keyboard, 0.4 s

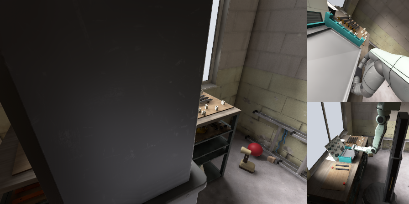R -60 572 834, 2 100 1, 92 -3 38, 16, tips 22 31 129, 23 79 130, 8 54 76, -14 52 68. Base. Camera 633, 0 44 90, 100 1 0

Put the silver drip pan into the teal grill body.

> a8 f1 w18 x15
